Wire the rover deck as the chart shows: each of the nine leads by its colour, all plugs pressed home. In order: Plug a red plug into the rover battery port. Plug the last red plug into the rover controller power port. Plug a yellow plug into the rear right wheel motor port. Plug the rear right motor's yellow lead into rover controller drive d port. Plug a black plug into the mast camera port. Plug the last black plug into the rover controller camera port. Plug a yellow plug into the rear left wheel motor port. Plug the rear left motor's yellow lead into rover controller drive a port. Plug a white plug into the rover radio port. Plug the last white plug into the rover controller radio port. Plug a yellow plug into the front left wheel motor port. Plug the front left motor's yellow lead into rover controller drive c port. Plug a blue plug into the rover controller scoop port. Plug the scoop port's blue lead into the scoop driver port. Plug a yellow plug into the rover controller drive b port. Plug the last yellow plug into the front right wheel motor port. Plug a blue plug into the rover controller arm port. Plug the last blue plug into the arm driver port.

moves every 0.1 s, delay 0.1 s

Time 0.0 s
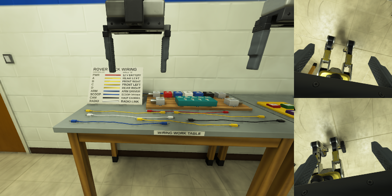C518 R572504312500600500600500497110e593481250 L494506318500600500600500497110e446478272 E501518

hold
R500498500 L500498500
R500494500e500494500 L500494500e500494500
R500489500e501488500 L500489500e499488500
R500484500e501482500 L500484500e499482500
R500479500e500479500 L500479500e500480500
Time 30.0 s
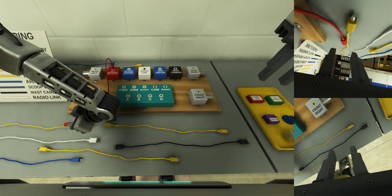C553 R569544295500600500594500465030e619491243 L426601298418557507491499400030e417522304 E500553

L500500500
L498501501
L488506502
L478511503501498500500
L477514502
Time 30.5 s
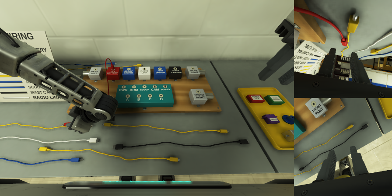C553 R569544295500600500594500465030e619491243 L422602298418557507491500400030e415522304 E500553

L482514501500499500500
L489512501
L494509501
L497506500
hold
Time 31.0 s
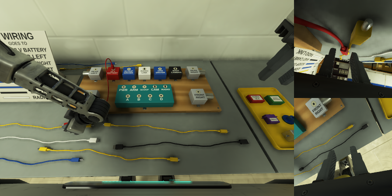C553 R569544295500600500594500465030e619491243 L415609299418557506493500400030e410525301 E500553

hold
L501499500500500500470
hold
L500500500
hold
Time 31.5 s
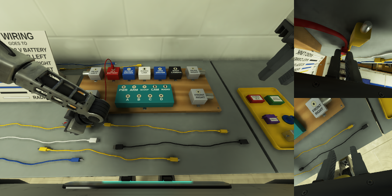C553 R569544295500600500594500465030e619491243 L415609299418557506493500400011e410526301 E500553

hold
hold
L503487499500499496500
L507475498499498491500
L508471499499497487500
L508472500499496484500
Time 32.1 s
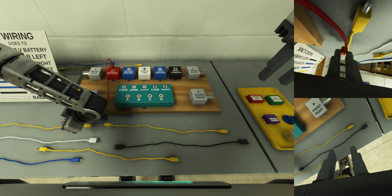C553 R569544295500600500594500465030e619491243 L416604298422563505494500400011e406520299 E500553

L509473501500496482500
L511473502500496482500
L513474505500496482500e472494469
L514475508500496482500
L517478511500496482500
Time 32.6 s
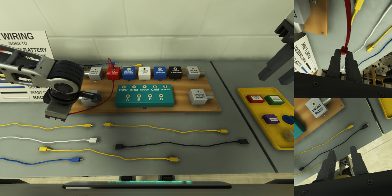C553 R569544295500600500594500465030e619491243 L422589300446584499501500400011e389510283 E500553

L521481514501496482500
L525486518501496483500
L527491520502496482500
L528495522502496482500
L528498522502496482500
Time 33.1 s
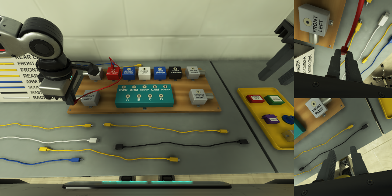C553 R569544295500600500594500465030e619491243 L434580308477597498509500400011e384510276 E500553

L529500523502496482500
L530501524503496482500
L529500525504496482500e502506505
L529499525504496481500e503505505
L528498526504496481500
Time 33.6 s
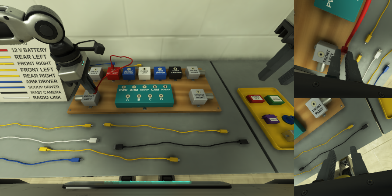C553 R569544295500600500594500465030e619491243 L450579320510599502516500401011e385513279 E500553

L528498526504496482500
L527501526504496482500
L526505526504496482500
L522510524505496483500
L518515520505497484500
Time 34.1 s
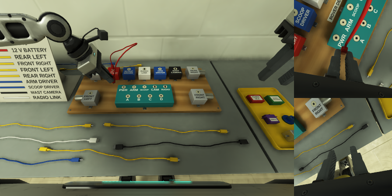C553 R569544295500600500594500465030e619491243 L465580334542590510524500403011e387519283 E500553

L511519512503498490500
L504521504
L500514499
L499506499500500500500
hold
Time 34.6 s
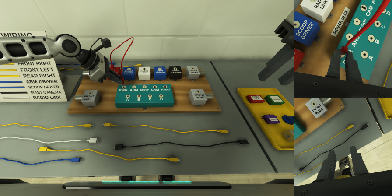C553 R569544295500600500594500465030e619491243 L470588340555582515527500404011e388526284 E500553

L500500500
hold
L500501500e500496500
L500505500
L500509500
